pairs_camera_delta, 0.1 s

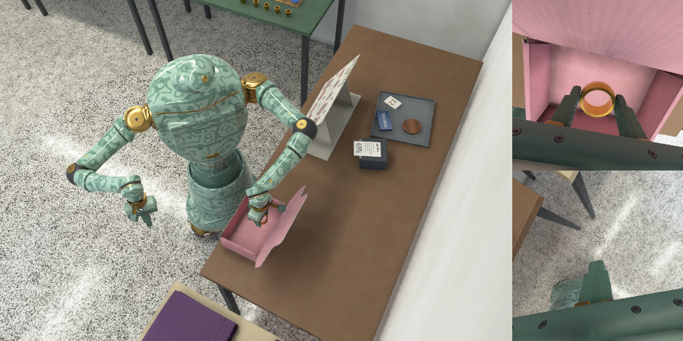R -417 204 1729, 14 71 69, -96 27 -9, 0. L 23 189 1755, 7 51 86, -48 77 -42, 48. Base. Camera 1715, -7 -52 -85

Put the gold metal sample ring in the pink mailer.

R: position x=+0 y=-1 z=+0 rotation rx=+0.0 ry=+0.0 rz=+0.0 | L: position x=-5 y=+11 z=-1 rotation rx=-0.6 ry=+0.0 rz=-0.3 grip=-10 | base forward=+0 left=+0 turn_left=+0.0
